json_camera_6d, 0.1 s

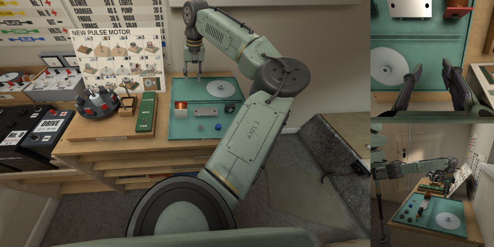R 34 -221 636, 0 62 78, -100 2 -2, 46. Base. Head -3 52. Camera 467, 0 -62 -78
{"arm": {"position": [0.034, -0.221, 0.636], "rotation": [0.024, 0.783, -0.621, -1.000, 0.017, -0.018], "gripper": 0.046}, "base": [0.000, 0.000, 0.000], "head": [-0.057, 0.901]}

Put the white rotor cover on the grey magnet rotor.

{"arm": {"position": [0.093, -0.225, 0.658], "rotation": [0.023, 0.785, -0.619, -1.000, 0.018, -0.013], "gripper": 0.046}, "base": [0.000, 0.000, 0.000], "head": [-0.055, 0.899]}
